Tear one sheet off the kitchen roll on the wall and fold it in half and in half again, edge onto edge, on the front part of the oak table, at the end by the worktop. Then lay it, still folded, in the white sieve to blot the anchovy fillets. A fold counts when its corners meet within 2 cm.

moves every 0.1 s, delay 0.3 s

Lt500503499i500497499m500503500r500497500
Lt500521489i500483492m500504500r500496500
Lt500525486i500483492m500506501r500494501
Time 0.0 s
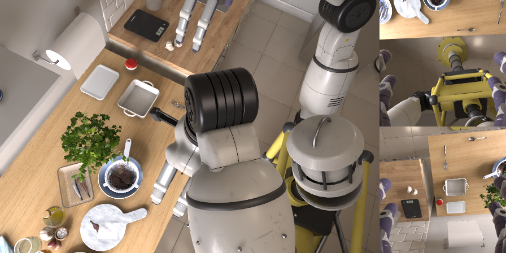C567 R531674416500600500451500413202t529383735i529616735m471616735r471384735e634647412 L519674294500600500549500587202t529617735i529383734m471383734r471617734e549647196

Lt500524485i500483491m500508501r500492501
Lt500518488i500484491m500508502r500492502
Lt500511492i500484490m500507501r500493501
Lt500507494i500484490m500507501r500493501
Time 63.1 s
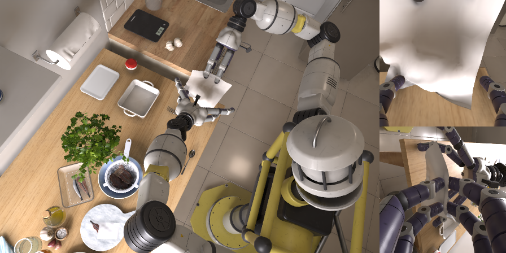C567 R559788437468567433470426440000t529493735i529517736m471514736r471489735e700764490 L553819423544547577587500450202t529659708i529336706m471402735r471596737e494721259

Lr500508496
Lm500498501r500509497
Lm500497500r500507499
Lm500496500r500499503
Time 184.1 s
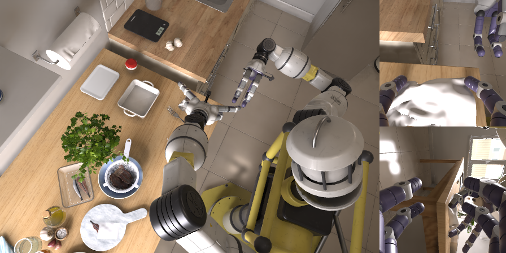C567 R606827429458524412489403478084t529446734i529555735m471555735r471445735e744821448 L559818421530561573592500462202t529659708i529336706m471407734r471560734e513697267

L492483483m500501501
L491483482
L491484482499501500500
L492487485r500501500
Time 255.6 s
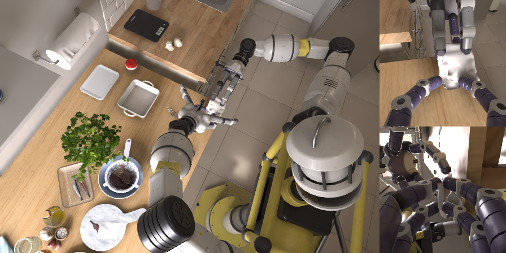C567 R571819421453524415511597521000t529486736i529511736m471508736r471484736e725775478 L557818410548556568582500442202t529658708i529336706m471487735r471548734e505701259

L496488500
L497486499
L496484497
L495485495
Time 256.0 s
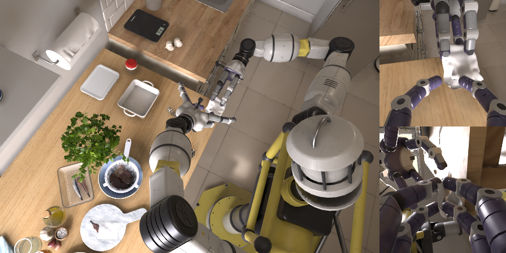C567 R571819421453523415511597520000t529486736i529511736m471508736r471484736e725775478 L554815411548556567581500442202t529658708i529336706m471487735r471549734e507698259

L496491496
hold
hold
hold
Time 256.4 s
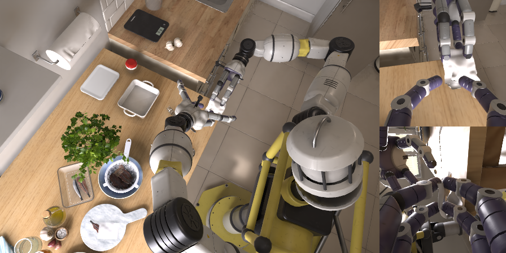C567 R571819421453523415511597520000t529486736i529511736m471508736r471484736e725775478 L552808409548556567582500442202t529658708i529336706m471487735r471549734e510692257

L500500500
hold
hold
hold
hold
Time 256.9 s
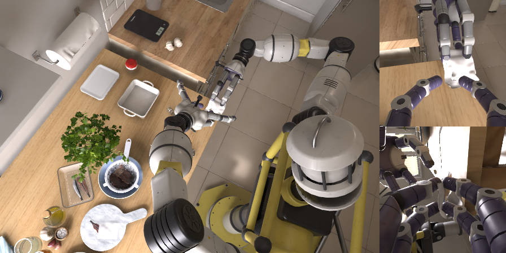C567 R571819421453523415511597520000t529486736i529511736m471508736r471484736e725775478 L552807409548556567581500442202t529658708i529336706m471487735r471549734e510692256

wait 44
Lr500515500
Lr500517501
Lr500517501
Lr500517500
Lr500517499
Lr500517499
Lr500517498
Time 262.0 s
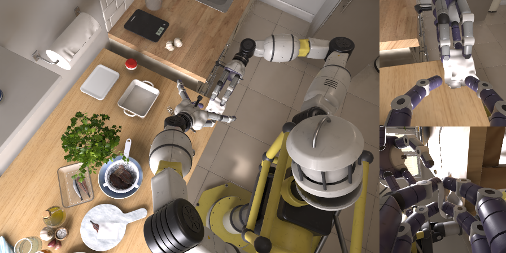C567 R571819421453523415511597520000t529486736i529511736m471508736r471484736e725775478 L552807409548556567581500442202t529658708i529336706m471487735r471563735e510692256

Lr500517497
Lr500517497
Lr500517496
Lr500517495
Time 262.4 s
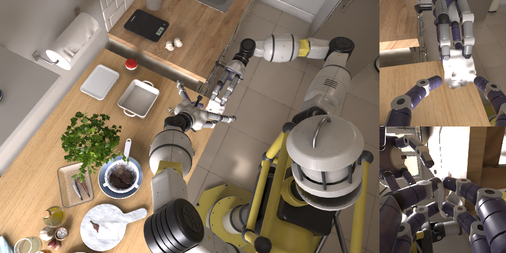C567 R571819421453523415511597520000t529486736i529511736m471508736r471484736e725775478 L552807409548556567581500442202t529658708i529336706m471487735r471587734e510692256

Lr500517495
Lr500514496
Lr500510497
L502501498r500508498
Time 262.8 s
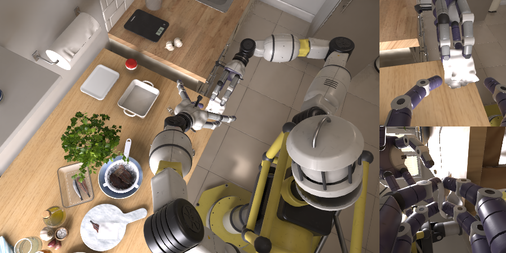C567 R571819421453523415511597520000t529486736i529511736m471508736r471484736e725775478 L552807409548556567581500442202t529658708i529336706m471487735r471608730e510692256

L506502494500502499500r500507498
L511504490500505499500r500506498
L514506487499506500500r500506498
L516507486499506500500t500499501r500505499
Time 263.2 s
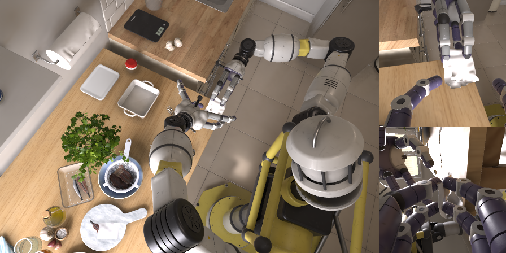C567 R571819421453523415511597520000t529486736i529511736m471508736r471484736e725775478 L552807409548556567581500442202t529658708i529336706m471487735r471623726e510692256

L516510488499506499500r500505499
L512515493499505499500t500501500r500505499
L508518499t500501499r500505498
L505517502r500505498
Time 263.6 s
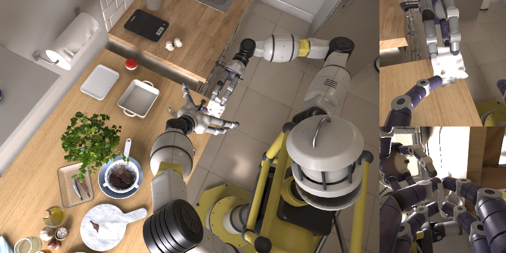C567 R571819421453523415511597520000t529486736i529511736m471508736r471484736e725775478 L559810403553556563577499436202t529658708i529336706m471487735r471632723e509692256

L502514502r500505498e492514504
L500510501r500505498e493511501
L499505501r500505498e497505501
L499503500r500505498e500500501
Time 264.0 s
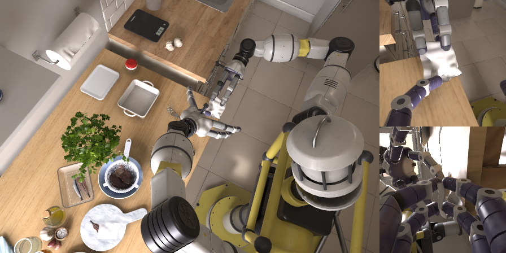C567 R571819421453523415511597520000t529486736i529511736m471508736r471484736e725775478 L563817402557556560574498432202t529658708i529336706m471487735r471638721e507697259

L497503501m500498501r500505498e501500502
L495503502m500497502r500505498e502500502
L494502503m500495502r500505497e502500502
L494502503m500491503r500506496e501501502
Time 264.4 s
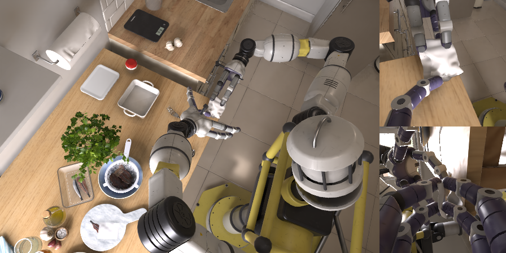C567 R571819421453523415511597520000t529487736i529511736m471508736r471484736e725775478 L563819403557556560574498432202t529658708i529336706m471488734r471646718e505700259

L495502503m500488504r500506496e501501502
L496503503m500486505e501501502
Lm500486505e500501502
L499503501m500487505
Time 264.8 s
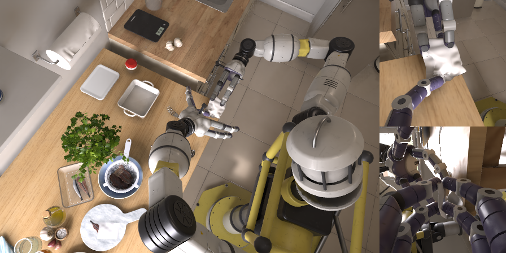C567 R571819421453523415511597520000t529486736i529511736m471508736r471484736e725775478 L561819404557556560574498432202t529659708i529336706m471490733r471652715e506700259

hold
Lm500490504
Lm500491504
Lm500493503
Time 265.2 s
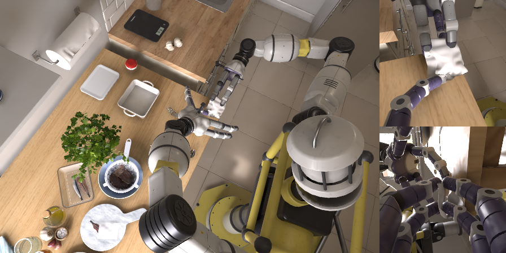C567 R571819421453523415511597520000t529487736i529511736m471508736r471484736e725775478 L560819404557556560574498432202t529659708i529336706m471486735r471656712e506700260

Lm500494503
hold
Lm500495503
Lm500495503
hold
Lm500495502
Lm500494502
hold
Lm500494501
Lm500493501
hold
Lm500494502
Lm500495503
Lm500498503
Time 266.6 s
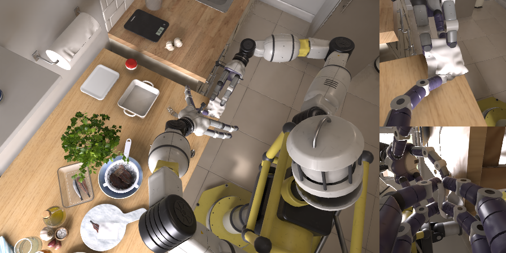C567 R571819421453523415511597520000t529487736i529511736m471508736r471484736e725775478 L560819404557556560574498432202t529659708i529336706m471487734r471656712e506700260

Lm500500502
Lm500500502
Lm500499502
Lm500498502
Lm500496501
Lm500495501
Lm500493500
Lm500493500
Lm500493501
Lm500494502
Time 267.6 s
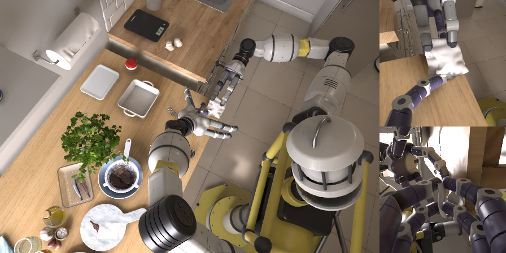C567 R571819421453523415511597520000t529487736i529511736m471508736r471484736e725775478 L560819404557556561574499433202t529659708i529336706m471488735r471656712e506700260

Lm500497503
Lm500501502
Lm500504501
Lm500503501
Lm500502501
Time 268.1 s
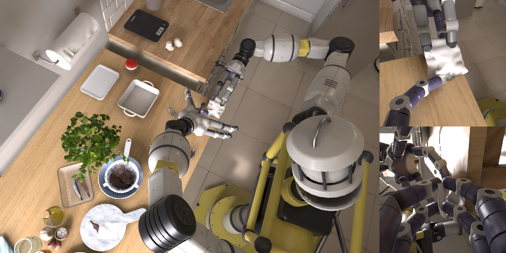C567 R571819421453523415511597520000t529487736i529511736m471508736r471484736e725775478 L561819404557556560574498432202t529659708i529336706m471486733r471656712e506700260

Lm500500501
Lm500498501
Lm500496501
Lm500494500
Lm500493500
Lm500493501
hold
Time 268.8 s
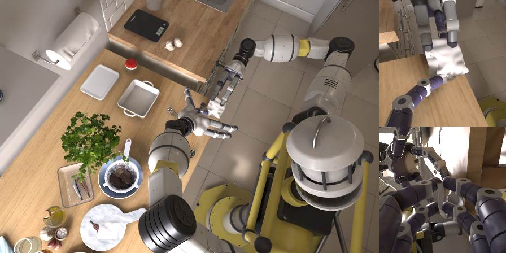C567 R571819421453523415511597520000t529487736i529511736m471508736r471484736e725775478 L560819404556556561574499433202t529659708i529336706m471489735r471656712e506700260

Lm500495503
Lm500498503
Lm500501502
Lm500502502
R500501499499500500500t501516492i500478489m500480489r500522490 Lm500501502
R500499499t501505495i500492494m500494494r500510494 Lm500499502
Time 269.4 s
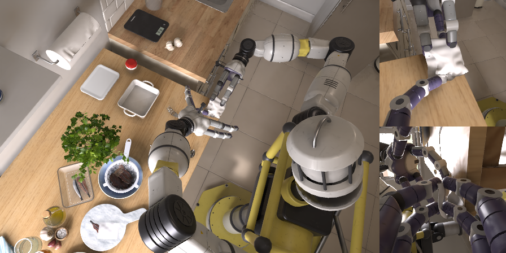C567 R571819421453523415511597520000t529487736i529511736m471508736r471484736e725775478 L560819404557556560574498432202t529659708i529336706m471487734r471656712e506700260

R500498499t501493498i500508498m500510498r500496498 Lm500497501
R500497500t501489499i500514499m500515499r500491499 Lm500495500
R500497500t500488501i500516501m500517501r500489501 Lm500493499
R500498500t500495501i500512501m500517502r500493501 Lm500493499
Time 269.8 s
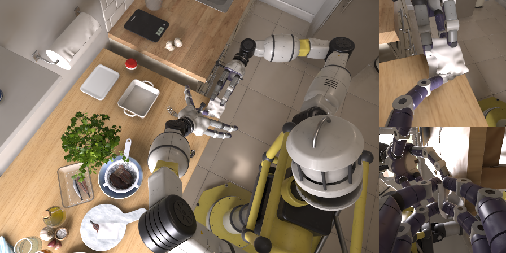C567 R571819421453523415511597520000t529486736i529511736m471509736r471484735e726775478 L560818404556556561574499433202t529659708i529336706m471489735r471656712e506700260

R500498500i500507500m500515502r500498500 Lm500493500
R500498500i500505500m500514502 Lm500494502
R500499501i500501501m500511503 Lm500499503
R500499502i500497500 Lm500505501
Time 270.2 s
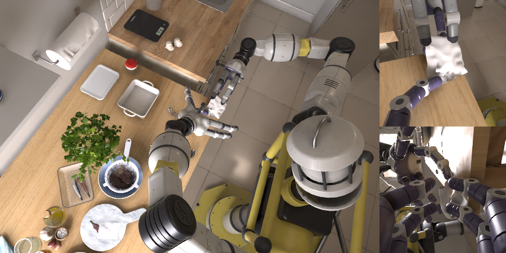C567 R572817421453523415511597520024t530475735i529525734m471520733r471475734e726775478 L561819404557556560574498432202t529659708i529336706m471486733r471656712e506700260

R500499504m500504502r500500501e501504499 Lm500507500
R502500507i500497500 Lm500507500
R504501510m500499500 Lm500506501
R505501512m500494499 Lm500503501
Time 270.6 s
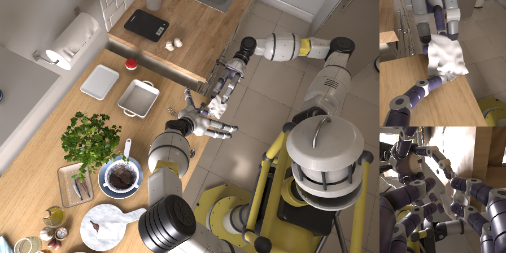C567 R572815421453523415511597520027t530475735i529528735m471530735r471475734e726775478 L560819404557556561574498433202t529659708i529336706m471487734r471656712e506700260

R505501513m500493499 Lm500499501
R506502514 Lm500495500
R507502514 Lm500493499
R508501513 Lm500493499
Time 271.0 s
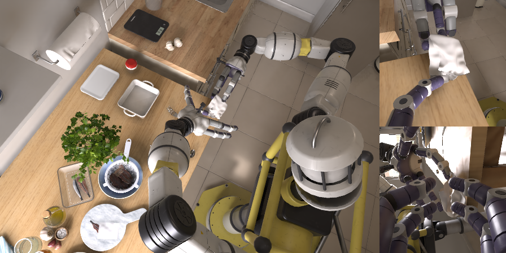C567 R573816425453522415511597520024t530475735i529525735m471530735r471475735e727776477 L560819404556556561574499433202t529659708i529336706m471491735r471656712e506700260

R508500512 Lm500492500
R507498511e502503498 Lm500492502
R505497507e502504498 Lm500494504
Lm500500502
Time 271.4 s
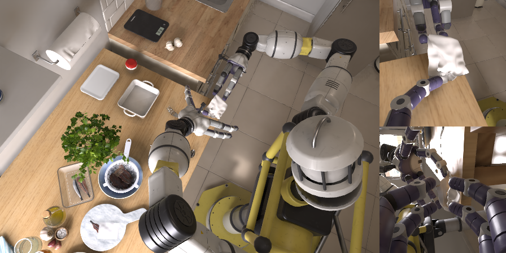C567 R576816431453522415511598519024t530475735i529525735m471525735r471475735e728776477 L560819404557556560574498432202t529659708i529336706m471488733r471656712e506700260

Lm500505501
Lm500506501
Lm500506501
R500497500501499499500t500489500i500511500m500511500r500489500 L500503499m500503501
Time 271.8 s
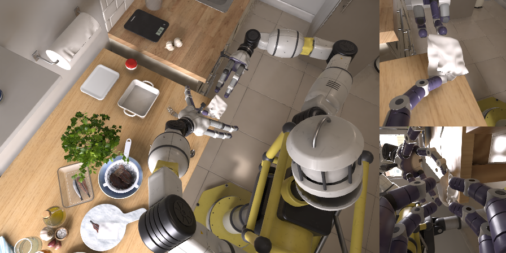C567 R578815435453522415511597520024t530475735i529525735m471525735r471475735e730777476 L560819404557556560574498433202t529659708i529336706m471487733r471656712e506700260

R500493501503499499500t500477500i500523500m500523500r500477500 L497503499m500500501
R499489501504499498500t500473500i500528500m500527500r500473500 L494503498m500496501
R499486500505498497500 L491503497m500491500
R498483499507498496500 L489503498m500493499
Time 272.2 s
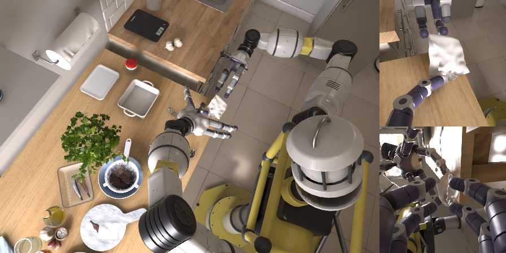C567 R578815435454523414511597520029t530472735i529527735m471528735r471473735e729777476 L560819404556556561574499433202t529659708i529336706m471491735r471656712e506700260

R497483499507498496500 L489502499m500492500
R496483498507498496500 L490502499m500490502
R495483496507498497500 L491502499m500490504
R493485493506498497500 L491501499m500496503
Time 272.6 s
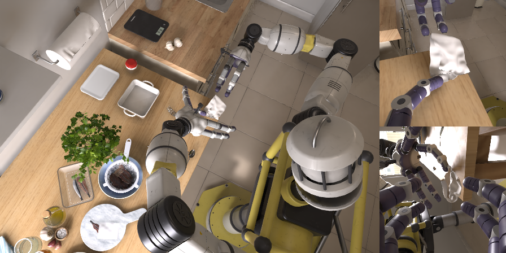C567 R578809435456532416515595528083t530445735i529554735m471554735r471446735e729775476 L557819404557556560574498432202t529659708i529336706m471489733r471656712e505700259

R492487490506498497500 L491502499m500502502
R491491489505499497500 L493502500m500507501
R490493488504500498500 Lm500507500
R491494487504500499500 Lm500506500
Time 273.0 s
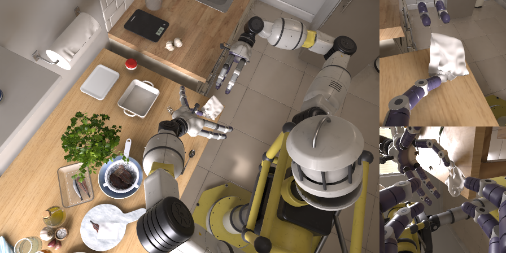C567 R576803433460543419519590539084t530445735i529555735m471555735r471446735e725773479 L553819403557556560574498432202t529659708i529336706m471484734r471656712e505701258

R491494487504500498500 Lm500503499
R490494487504500498500 Lm500500499
R490494488504500499500 Lm500497498
R490494487504500498500 Lm500494499
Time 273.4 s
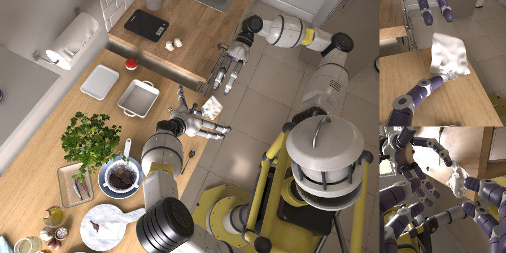C567 R573800429463550422522586545084t530445735i529555735m471555735r471446735e720771482 L551818403557556560574498432202t529659708i529336706m471489735r471656712e504701258

R490494487504500498500 Lm500492500
R490494487504500498500 Lm500491502
R491494488504500499500 Lm500492504
R493495490503500499500 Lm500498503
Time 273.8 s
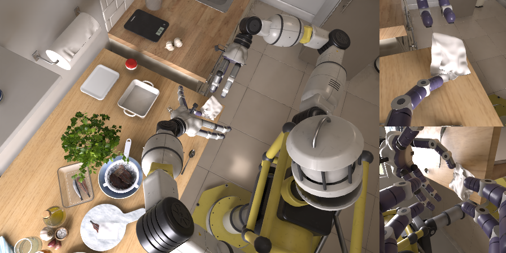C567 R569798423465557426525582551084t530445735i529555735m471555735r471446735e714768485 L552819403557556560574498432202t529659708i529336706m471489733r471656712e504701258

R494497492502500499500 Lm500503502
R496498495 Lm500506501
R498499498500500500500 Lm500506501
hold
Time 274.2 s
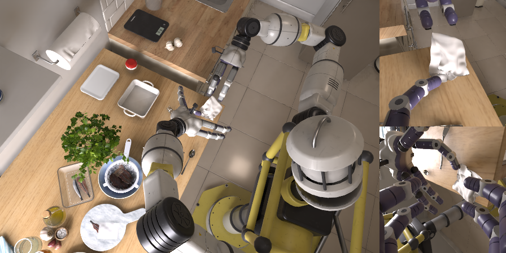C567 R565795417467563430528577557084t530445735i529555735m471555735r471446735e708766487 L551819403557556560574498432202t529659708i529336706m471485734r471656712e505700258

Lm500502500
Lm500498499
R500502498500503500500 Lm500493499
R499503494500509500500 Lm500493499
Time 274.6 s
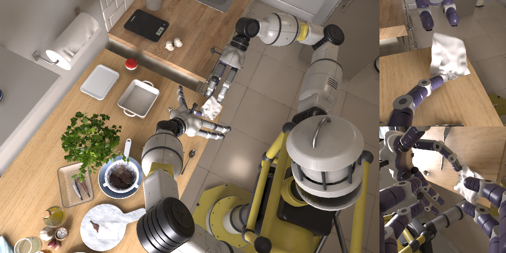C567 R564795416467564431528577558084t530445735i529555735m471555735r471446735e706765488 L551818403556556560574499433202t529659708i529336706m471490735r471656712e505700258

R499505490500514500500e523511489 Lm500492500
R499506488500517501500 Lm500492502
R498507489500516501500 Lm500494503
R499511491500513501500 Lm500500502
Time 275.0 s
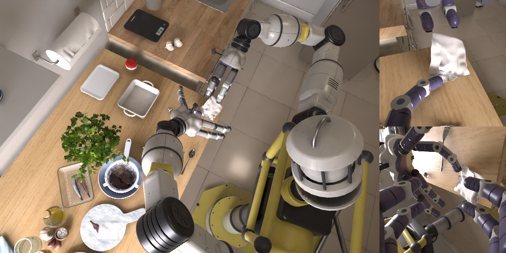C567 R563795415463564433531577556084t530445735i529555735m471555735r471446735e708766487 L552819403557556560574498432202t529659708i529336706m471488733r471656712e505701258

R500514495500508501500 Lm500505501
R501516499 Lm500507500
R501516500 Lm500507500
R501515501 Lm500506500
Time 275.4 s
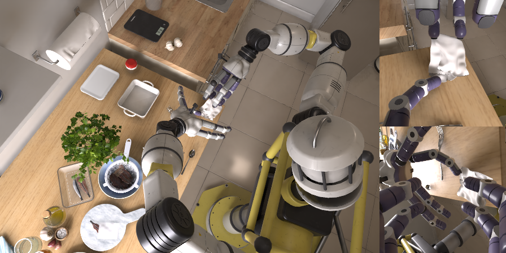C567 R562799411450565443543576548084t530445735i529555735m471555735r471446735e717769483 L551819403557556560574498433202t529659708i529336706m471485734r471656712e505700258

R501515501500501500500 Lm500502501
R501514501 Lm500498501
R501513500 Lm500494500
R501512500e502503499 Lm500493499
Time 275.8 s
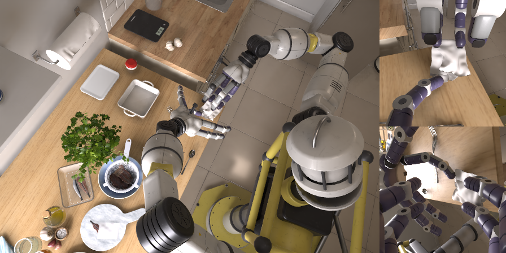C567 R562806410448564444544577547084t530445735i529555735m471555735r471446735e720770482 L551819403556556561574499433202t529659708i529336706m471491735r471656712e505700258

R501511501e500503499 Lm500493499
R501509501e500501499 Lm500491500
R500505500e502501499 Lm500491503
Lm500496503
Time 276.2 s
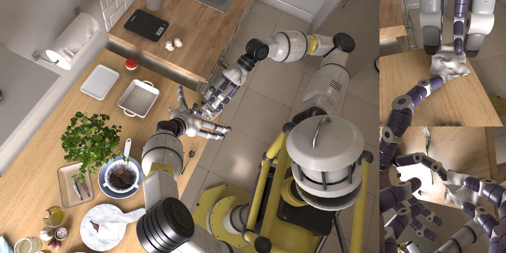C567 R562812410447564444544577546084t530445735i529555735m471555735r471446735e722771481 L552819403557556560574498432202t529659708i529336706m471489733r471656712e505701258

Lm500504501
Rm500501500 Lm500507501
Lm500507501
Rm500502500 Lm500507500
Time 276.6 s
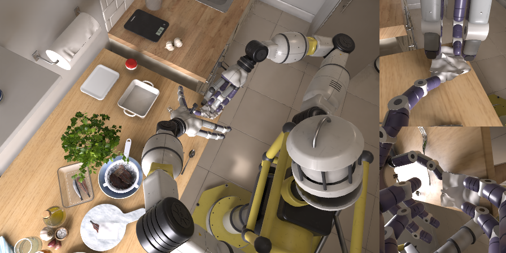C567 R563814411447564444544577546084t530445735i529555735m471554735r471446735e722771480 L551819403557556560574498433202t529659708i529336706m471483734r471656712e504700258

Lm500507499
Lm500505498
Lm500502497
R500496501 Lm500497498
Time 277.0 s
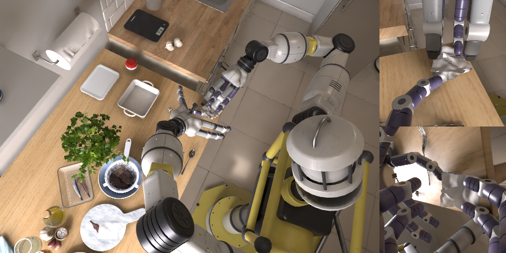C567 R563814411447564445544577546084t530445735i529554735m471554735r471446735e722771480 L551818403556556561574499433202t529659708i529336706m471488736r471656712e505700258

R500490501m500502500 Lm500493499
R501485501m500501500 Lm500490501
R502483502 Lm500488504
R504480504m500499500 Lm500492504
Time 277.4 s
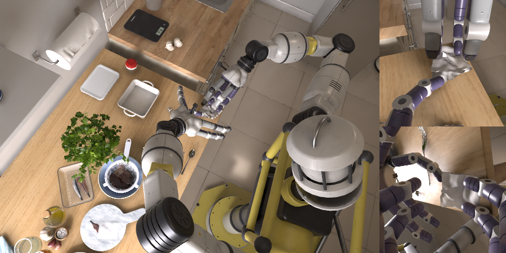C567 R563814411447564445544577546084t530445735i529554735m471554735r471446735e722771480 L551819403556556561574499432202t529659708i529336706m471492733r471656712e504701258

R506478507 Lm500499503
R508479510 Lm500504501
R510482512 Lm500507500
R514487515 Lm500507500
